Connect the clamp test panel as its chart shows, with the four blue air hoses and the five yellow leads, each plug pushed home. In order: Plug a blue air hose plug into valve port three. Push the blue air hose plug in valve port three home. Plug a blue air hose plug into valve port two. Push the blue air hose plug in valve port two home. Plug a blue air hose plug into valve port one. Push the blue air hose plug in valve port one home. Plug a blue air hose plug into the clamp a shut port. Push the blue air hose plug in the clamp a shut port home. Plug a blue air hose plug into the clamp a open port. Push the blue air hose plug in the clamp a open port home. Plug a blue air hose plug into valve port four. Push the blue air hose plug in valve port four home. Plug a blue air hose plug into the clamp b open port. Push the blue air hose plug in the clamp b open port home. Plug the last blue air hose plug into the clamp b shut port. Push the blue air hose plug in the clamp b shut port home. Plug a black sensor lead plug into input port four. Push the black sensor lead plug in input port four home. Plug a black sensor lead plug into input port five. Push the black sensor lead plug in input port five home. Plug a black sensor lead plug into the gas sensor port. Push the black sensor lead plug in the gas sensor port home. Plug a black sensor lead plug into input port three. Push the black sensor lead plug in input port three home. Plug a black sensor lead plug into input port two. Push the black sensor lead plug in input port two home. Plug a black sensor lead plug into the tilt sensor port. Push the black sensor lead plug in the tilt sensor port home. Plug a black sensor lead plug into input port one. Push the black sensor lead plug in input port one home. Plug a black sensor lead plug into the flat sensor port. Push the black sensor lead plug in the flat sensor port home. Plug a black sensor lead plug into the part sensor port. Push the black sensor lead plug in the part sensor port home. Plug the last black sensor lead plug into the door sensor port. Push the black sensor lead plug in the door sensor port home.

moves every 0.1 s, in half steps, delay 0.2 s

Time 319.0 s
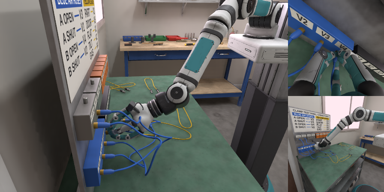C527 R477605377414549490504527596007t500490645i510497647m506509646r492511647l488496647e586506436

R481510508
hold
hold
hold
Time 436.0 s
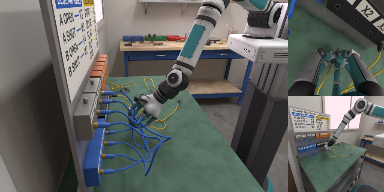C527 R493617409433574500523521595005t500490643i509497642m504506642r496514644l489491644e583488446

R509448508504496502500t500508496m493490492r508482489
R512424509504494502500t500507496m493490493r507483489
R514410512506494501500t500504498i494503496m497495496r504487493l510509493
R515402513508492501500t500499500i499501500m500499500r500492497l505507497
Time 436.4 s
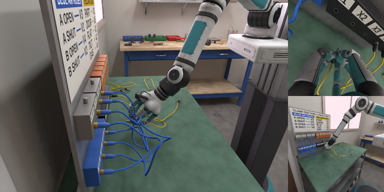C527 R494612410433574500522520596005t500490643i509497642m504506642r496514645l489491645e585483447

R515402513508490501500t500498501i501500501m501501501r499494498l503506498
R512404519508490501500t500499500i499501500r500493497l504507497
R508406524508492501500t500502499i497502498m499498499r501491496l506507496
R505412539508494501500t500503499i495502497m498497498r502489495l508508495
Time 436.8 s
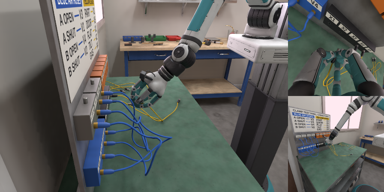C527 R497592412432573499515515598008t500488644i511496643m505507643r495515645l487491645e592467452

R502420554508496501500t500504498i494502496m497496497r503488494l509508494
R495434572510500500500t500504498i493503496m497495497r504487494l510508494
R491450583510502497500t500505498i492503496m496494496r504486493l511509493
R487464591510504497500t500506497i491503495m496494495r505486492l512509492
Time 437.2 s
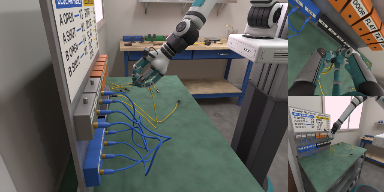C527 R497573420431572500510509599007t500489644i510496643m505507643r495515645l487491645e599454461

R487474594510506497500i490504494m495493495r505485491l513510491
R476484590508508497500t500507496i489504493m494492494r506483490l515510490
R462494578506508498500t500503498i494503497m497496498r503488494l510508494
R443502550504506499500t500499500i499501499m500500501r500492497l505506497
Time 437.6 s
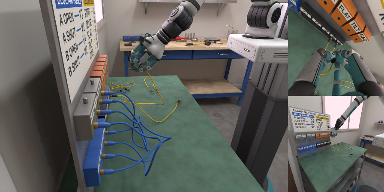C527 R494564439433574508512501599006t500490644i510496643m504506642r495514645l488491645e601448470

R433506522
R440508504t500501500i497501499m500499500l506507497
R456506499t500503499i496502498m499497498r502489495l507507495
R476502498t500504498i494502497m498496497r503488494l509508494
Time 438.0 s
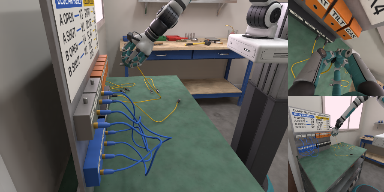C527 R483565450434574512516498599008t500488644i511496644m505507643r495515646l488491646e595452473

R491498502t500505498i493503496m497495497r504487494l510508494
Rt500505497i492503495m496495496r504486493l511509493
Rt500506497i491504495m496494496r505486492l512509492
Rt500506496i490504494m495493495r506484491l514509491
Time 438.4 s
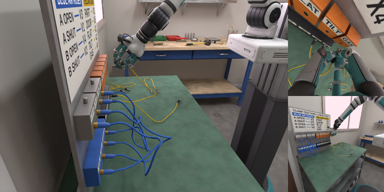C527 R476566449434574513516498599006t500489644i510496644m504506643r495515646l488491646e591456472

Rt500507496i489504494l514510491
Rt500503499i495502497m498497498r503489495l509508495
Rt500503498i494503496m497496497r503488494l510508494
Rt500502499i496502497m499498498r502490495l507507495
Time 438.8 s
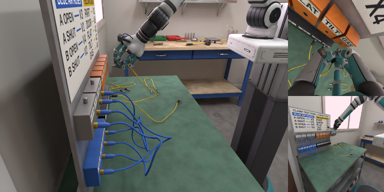C527 R476566450434574513516498599005t500490644i510496644m504506643r495514646l488491646e591456472

Ri495502497m498497498r503489494l509508494
Rt500504498i493503497m498496498r503487494l510508494
Rt500505498i492503496m497495497r504486493l511509493
R494496499498496501500t500506497i491503495m496494496r505485492l512509492
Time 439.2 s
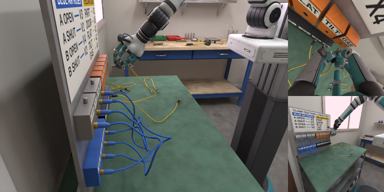C527 R476566450434574513516498599006t500490644i511496644m504506643r495515646l488491646e591456472

R486494495500494503500t500506496i490504493m495493495r506484491l513509491
R483494498500494503500t500507496i488504493m495492495l515510491
R486496498t500508495i488504492m494491493r507483489l516510489
R490498500t500508495i487505492m493490493r508482489
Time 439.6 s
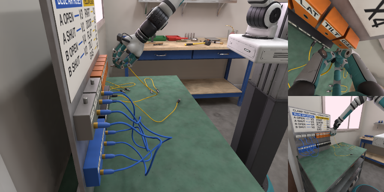C527 R474566449433573511514498599005t500491644i510496644m504506643r495514646l488491646e590456472

R497498502t500509495i486505491m493490492r508481488l517511488
R500498503t500510494i485505490m492489491r509480487l518511487
R498498504i484506489m492488490r509479486l519512486
R497498502t500511493i483506488m491487489r510478485l520512485
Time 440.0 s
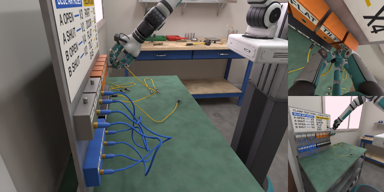C527 R471566448433573510512498599004t500491644i510497644m504506643r496514646l489492646e589457472

R496498501i482506487m491486488r511478484l521512484
Ri483506488m491487489r510478485l521512485
Rt500510493i483505488m492487489l520512485
Rm492487490r510479486l520512486
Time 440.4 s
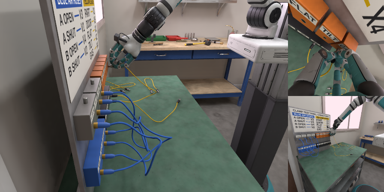C527 R471566448433573510512498599003t500492644i510497644m503506643r495514646l489492646e589458472

Rt500509494i484505489
Rt500510494i483505489r510479486
R501498502i483505488m492487489r510479485
R508498504
R511498504i484505489m492488490
R514496505t500509494r509480486l519512486
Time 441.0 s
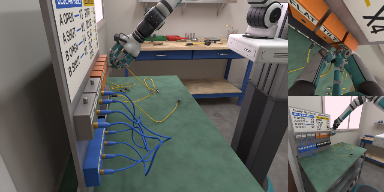C527 R471566448433573510513498599003t500492644i510497644m503506643r495514646l489492646e589458472

R512496503i485505490m493489491r509480487l518511487
Rt500508494
hold
Rr509481487
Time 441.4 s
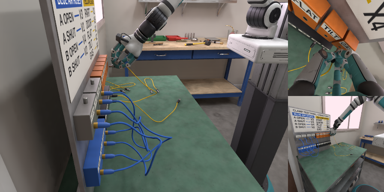C527 R473566449432573510512498599003t500492644i510497644m503506643r495514646l489492646e590456473

Rt500510494i484505489m492488490r510479486l519512486
Rt500511494i482506488m491487489r510478485l521512485
Rt500511493i482506487m491486488r511478484l521513484
R498496501498502501500m491487489
R493496501498504504500t500510494i483505489m492488490r510479486l519512486
R493496501500504503500t500509494i484505489r509480486
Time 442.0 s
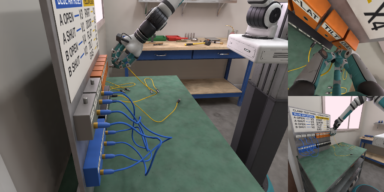C527 R473566449432573510513498599003t500492644i510497644m503505643r496514646l489492646e590456473

R497498502m492489491l518511487
R500498503t500508494i485505490m493489491r508481487
Rt500508495m493490492l517511488
R500498503
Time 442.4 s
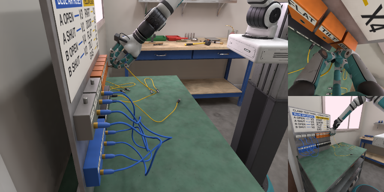C527 R471566448432572511515499599003t500492644i510497644m503505643r496514646l489491646e589457472

Rt500509494i484505489m492489491r509480486l518512487
R498498501l519512487
hold
hold
